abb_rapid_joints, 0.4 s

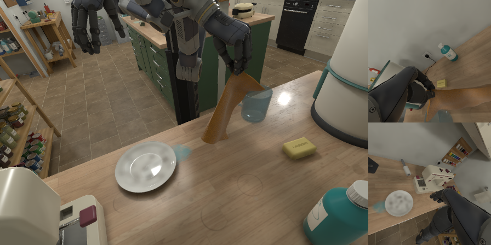R joints -65 82 41 78 -66 -98 0, 518 62 365, 0 0 -100, 100 0 0, 96, tips 15 -12 123, 21 106 124, 4 106 125, -13 107 122, -28 104 102. L joints -4 46 11 105 -59 -112 12, 454 382 274, -10 24 -96, -45 -88 -17, 0, tips 14 -38 125, 21 -52 126, 9 -54 128, -11 -42 119, -28 -49 109. Torso joints 700. Camera 917 421 487, -70 -31 -65, -33 94 -10
T_ROB_R: MoveAbsJ [-64.7,82.4,40.6,77.8,-66.3,-98.0,0.3], vmax, fine, tool0;
T_ROB_R: g_MoveTo 96.0;
T_ROB_R: Set_thumb [14.9,-12.0,123.1];
T_ROB_R: Set_index [21.1,105.6,124.2];
T_ROB_R: Set_middle [3.9,106.3,125.3];
T_ROB_R: Set_ring [-12.6,106.7,121.6];
T_ROB_R: Set_little [-28.2,104.4,102.2];
T_ROB_L: MoveAbsJ [-4.3,46.3,11.2,105.3,-59.1,-112.1,11.7], vmax, fine, tool0;
T_ROB_L: g_MoveTo 0.4;
T_ROB_L: Set_thumb [13.6,-37.8,125.5];
T_ROB_L: Set_index [21.4,-52.1,125.9];
T_ROB_L: Set_middle [8.6,-54.2,127.5];
T_ROB_L: Set_ring [-11.0,-42.4,119.3];
T_ROB_L: Set_little [-28.1,-49.3,109.4];
Set_torso [700.0];

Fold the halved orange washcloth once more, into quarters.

T_ROB_R: MoveAbsJ [-64.7,82.5,40.6,77.8,-66.3,-98.1,0.3], vmax, fine, tool0;
T_ROB_L: MoveAbsJ [-2.9,54.6,23.8,91.9,-67.3,-104.0,15.8], vmax, fine, tool0;
T_ROB_L: g_MoveTo 0.0;
T_ROB_L: Set_thumb [20.7,-82.6,100.3];
T_ROB_L: Set_index [18.7,-29.3,114.2];
T_ROB_L: Set_middle [4.7,-37.5,119.3];
T_ROB_L: Set_little [-28.0,-49.6,109.4];
